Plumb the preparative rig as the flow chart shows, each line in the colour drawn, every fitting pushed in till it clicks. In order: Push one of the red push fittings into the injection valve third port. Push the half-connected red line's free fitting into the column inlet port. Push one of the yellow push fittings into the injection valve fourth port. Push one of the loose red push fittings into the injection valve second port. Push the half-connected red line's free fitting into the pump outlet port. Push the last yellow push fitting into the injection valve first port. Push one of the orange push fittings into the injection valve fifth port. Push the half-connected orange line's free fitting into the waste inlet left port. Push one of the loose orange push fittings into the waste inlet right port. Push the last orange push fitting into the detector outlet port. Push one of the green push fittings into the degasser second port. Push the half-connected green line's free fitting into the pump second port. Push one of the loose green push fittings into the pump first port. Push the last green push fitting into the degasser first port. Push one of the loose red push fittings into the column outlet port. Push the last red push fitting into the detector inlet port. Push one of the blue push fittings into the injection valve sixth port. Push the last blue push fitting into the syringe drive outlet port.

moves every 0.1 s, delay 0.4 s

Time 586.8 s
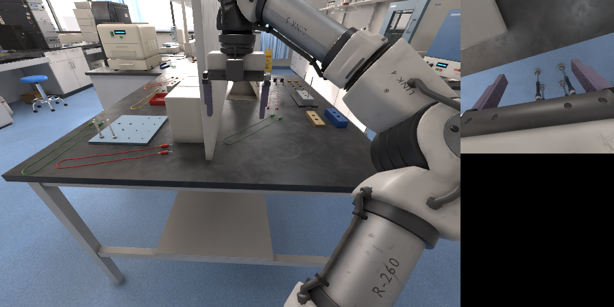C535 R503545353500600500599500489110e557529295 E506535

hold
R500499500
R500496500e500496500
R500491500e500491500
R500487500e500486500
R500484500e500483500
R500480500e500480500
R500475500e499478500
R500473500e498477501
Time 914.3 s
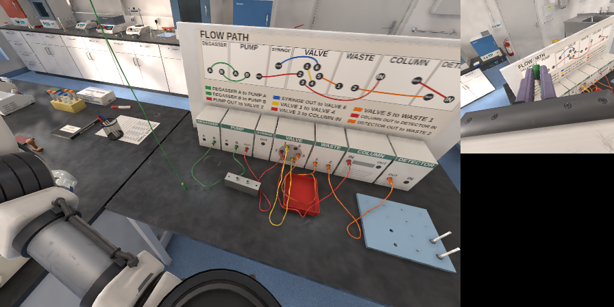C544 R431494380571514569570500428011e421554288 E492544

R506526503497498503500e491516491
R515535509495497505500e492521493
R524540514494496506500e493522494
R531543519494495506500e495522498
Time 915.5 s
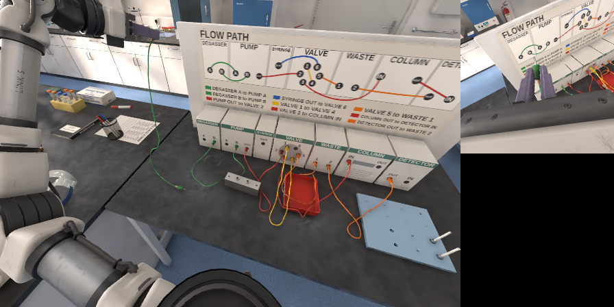C544 R454533393556539573579500439011e415572285 E492544

R517557503492496505500
R515559502492495505500
R515560502492495505500e499510497
R516559502492495505500e500507499
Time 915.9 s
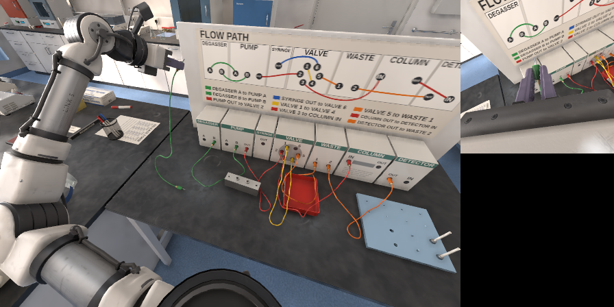C544 R464555397548551572583500445011e415577284 E492544

R516554502492496505500e501506502
R511536501494497503500e502506504
R504515500e501502502
R500501499e500499500
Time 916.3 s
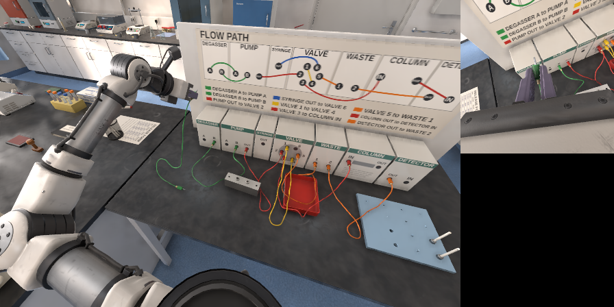C544 R470580398539561569587500451011e415583283 E492544

Re499500498
hold
hold
R501504500
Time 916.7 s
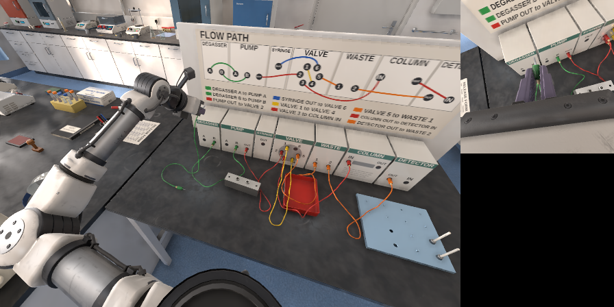C544 R473589398535566566588500453011e415584284 E492544

R507523502497498502500
R513545503494496504500e504506508
R516557504492495504500e505508510
R515558504492495504500e508510514
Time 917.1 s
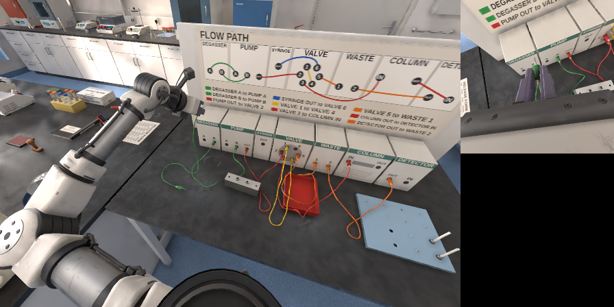C544 R473590398535566566588500453011e415585284 E492544

R516558506491495504500e510512517
R516557509491495504500e513511521
R517556514491495504500e517511526
R516553518492495504500e520511528
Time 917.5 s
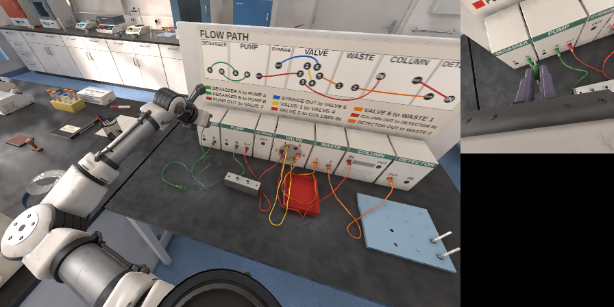C544 R479609400528574562591500459011e417587288 E492544

R516549520492495503500e524511531
R515544521493495503500e525511529
R513537520495497502500e523511524
R509529518498498501500e519510518
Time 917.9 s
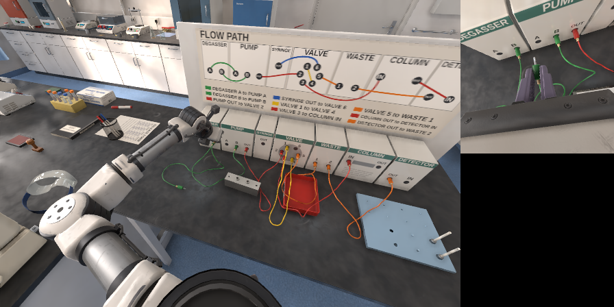C544 R485633405520582553594500465011e424592299 E492544

R506522515
R504515511
R502508506500500500500
hold
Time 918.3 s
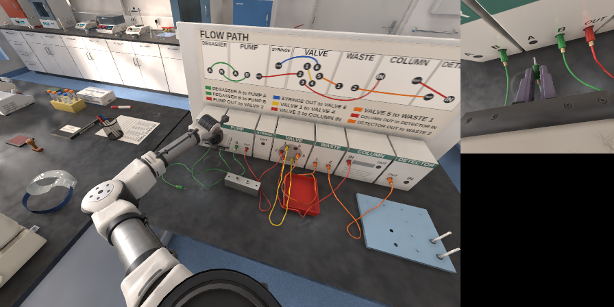C544 R491649413515587548595500470011e433597309 E492544

hold
hold
hold
hold
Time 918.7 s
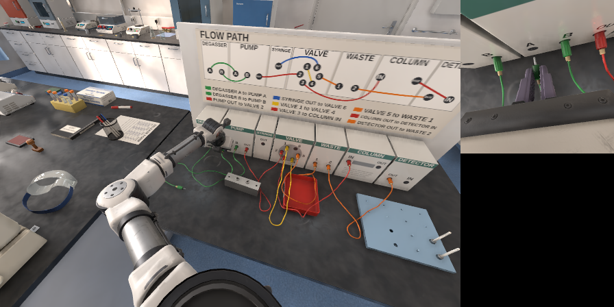C544 R492653416515587548595500470011e436599311 E492544

hold
hold
R501500504
R502500508
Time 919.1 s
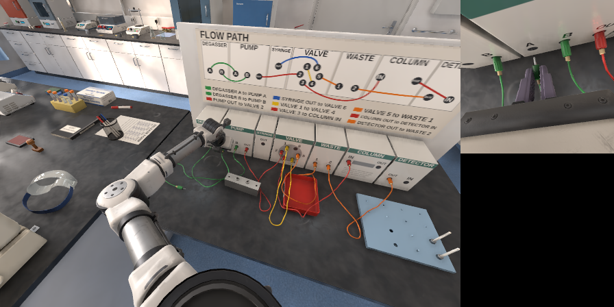C544 R492653416515587548595500470011e436599311 E492544

R503500509
R502500508
R502500507
R502500507
R502500508
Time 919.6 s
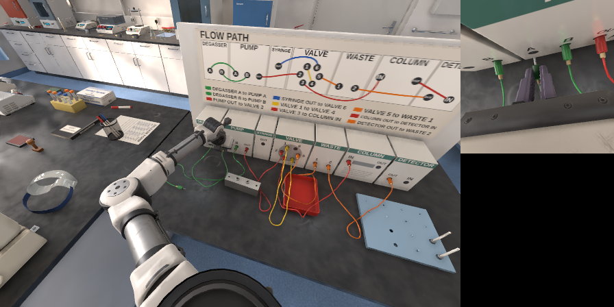C544 R492653419515587548595500470011e438599313 E492544

R503500509
R503500510
R503500511
hold
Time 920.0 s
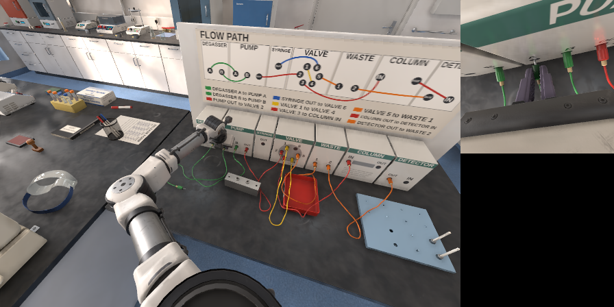C544 R493653422515587547595500470011e440599315 E492544

R501500506
R500500503
R499500500
hold
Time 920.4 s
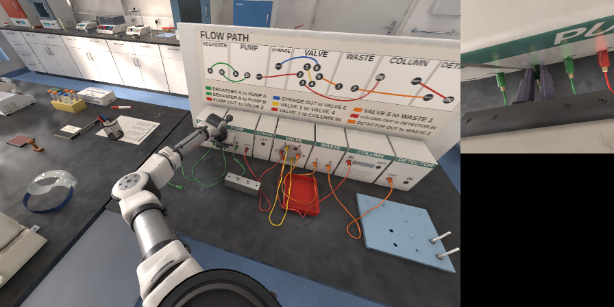C544 R494653423515587546595500470011e442599317 E492544

hold
R500500500500500500515
hold
hold
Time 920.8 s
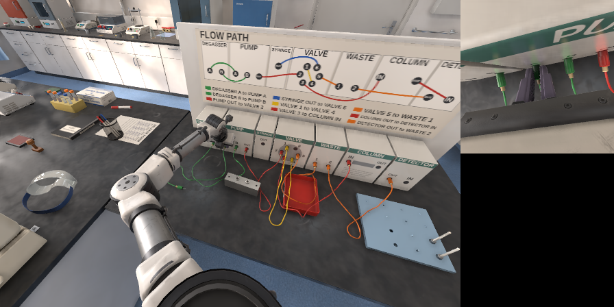C544 R494653423515587547595500470011e441599316 E492544

hold
R500498499
R498491495e493492496
R496481490501501500500
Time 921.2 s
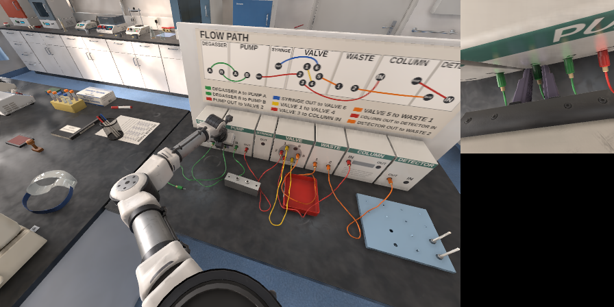C544 R494653423515587547595500470026e441599316 E492544

R494474484500505500500
R493473479500510500500
R488479476500515500500
R484485474500518500500
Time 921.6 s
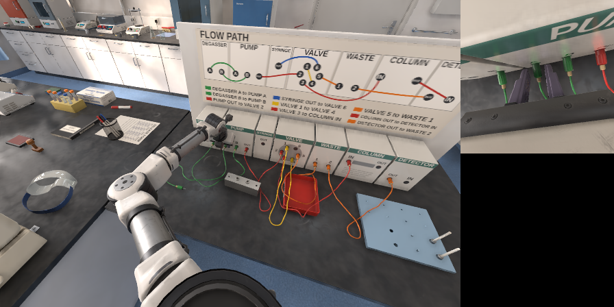C544 R493649421515586548595500470026e439596314 E492544

R479491475499520500500
R476495476499520500500e482500478
R475498477500520500500
R474499478500520500500
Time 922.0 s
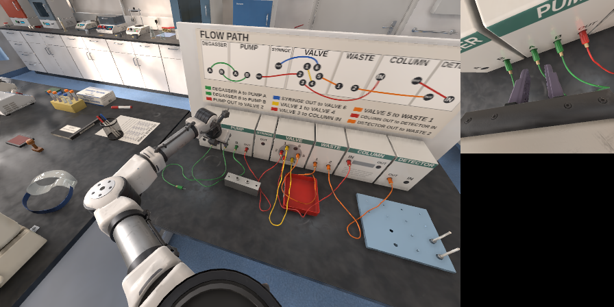C544 R489640412524586545588500452026e431594307 E492544

R473500478500520500500
R473500479499520499500
R473500479499520500500
R473500479500520500500e493500488
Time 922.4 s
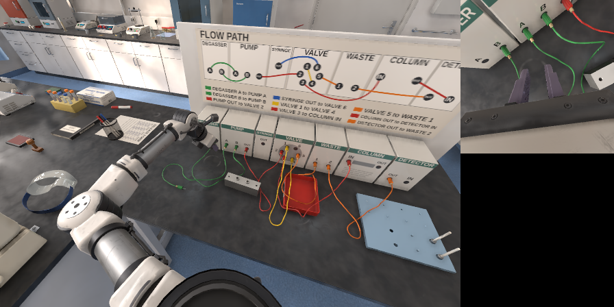C544 R479639402535587536571501430026e424596297 E492544

R474501479500520500500
R474501479500520500500
R474501478500520500500
R474502478500520500500
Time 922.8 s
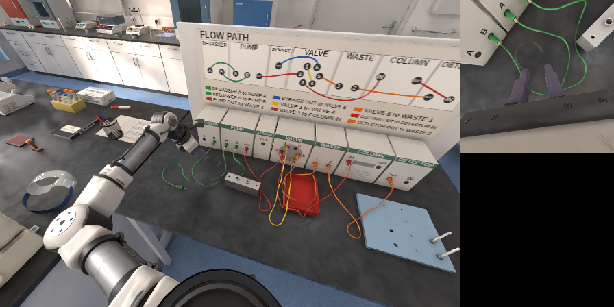C544 R468639393544586525548500413026e421598291 E492544

R474504479499520500500
R475506480499520501500e498495497
R475510480500520500500
R476514481500520500500
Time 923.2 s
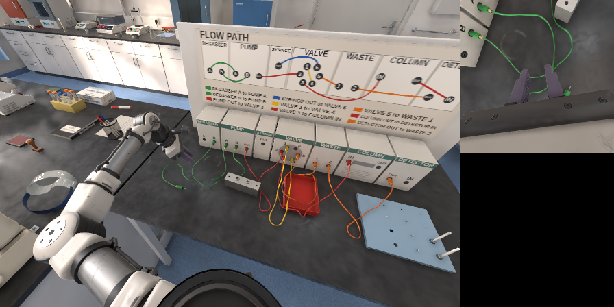C544 R457639384549586512522501402026e419598288 E492544

R479519482500520500500
R483523484500520501500
R486524488500518501500
R490522492499515500500
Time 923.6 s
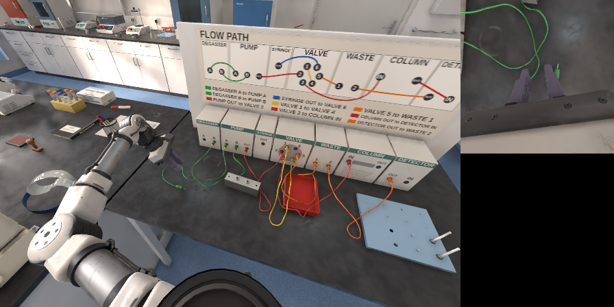C544 R447643376551586497494500400026e418598287 E492544

R495513496499509500500
hold
R499500499
Re498495498
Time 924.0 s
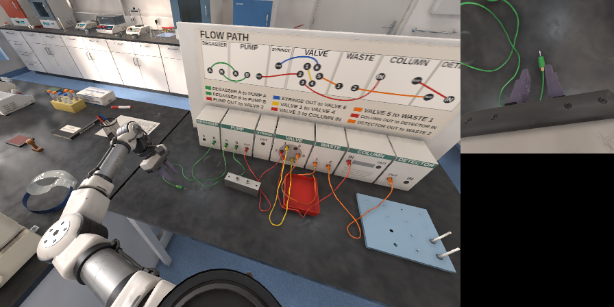C544 R441652371548586485469500405026e420601290 E492544

hold
hold
R505508499501499500500
R510516498501498500500
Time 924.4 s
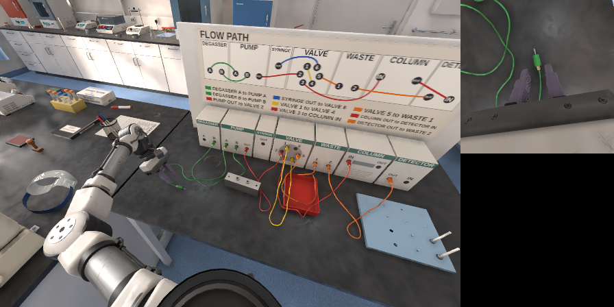C544 R440653370547586483466500406026e421600290 E492544

R513521496500498500500
R512520496500498500500
R509516497
R506511498
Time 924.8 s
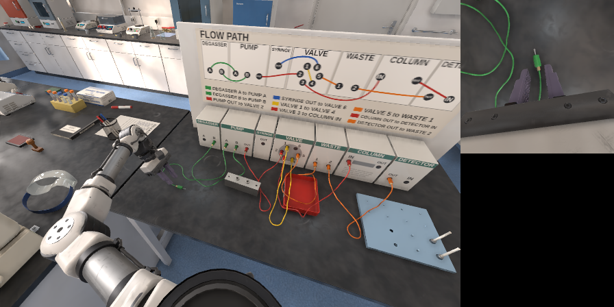C544 R442656370547587484467501405026e420602289 E492544

R503506499
hold
hold
hold
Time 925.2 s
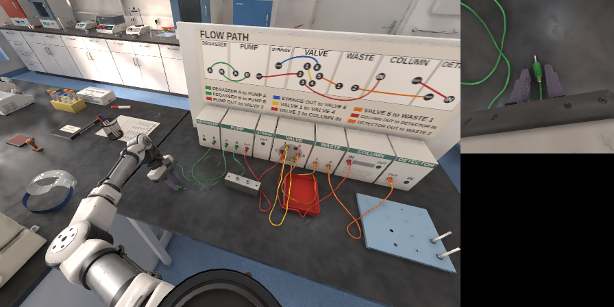C544 R446663368548587485469500405026e421606287 E492544

R500500500500500500474
hold
hold
hold
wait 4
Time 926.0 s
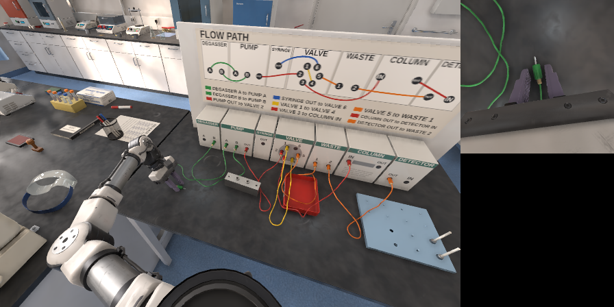C544 R446664368548587485469501405021e421607287 E492544

R500496500
R500489500
R500482500
R500476500e496488500
R500474500e496486502
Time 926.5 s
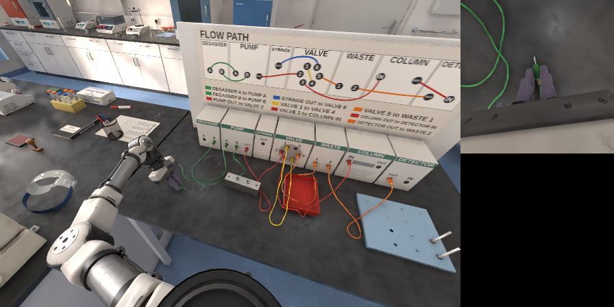C544 R446663368548587485469500405011e421607287 E492544

R500475500e496486500
R500483500
hold
R501498500
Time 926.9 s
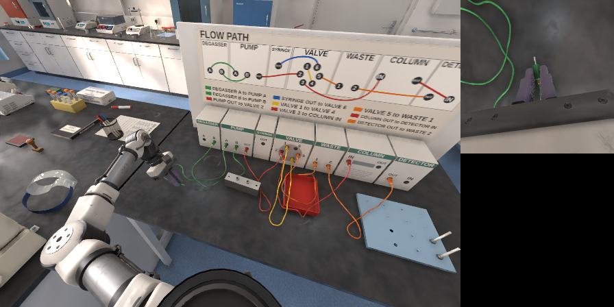C544 R446654368548587485469501405011e419602287 E492544

hold
hold
R501491505500493500500
R502482510500485500500
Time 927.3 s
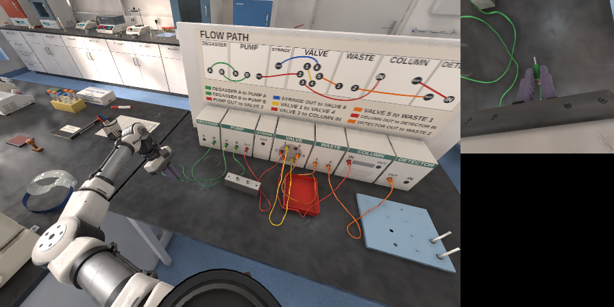C544 R446650368548587485469501405011e419600287 E492544

R503478513500480500500
R503480515500480500500
R504484519500480500500e498493500
R504488522500480500500e500494504
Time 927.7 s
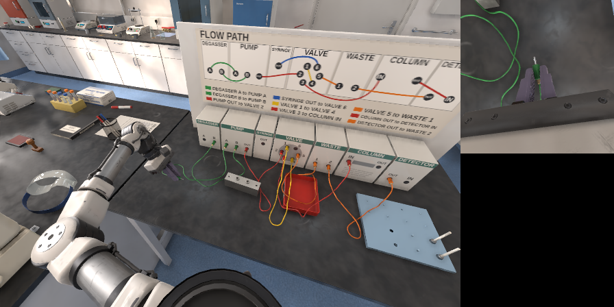C544 R447647369549587488475500403011e419600286 E492544

R506493524500480500500e501496504
R506497525500480499500e502499505
R506501525500481500500
R506503525500481500500
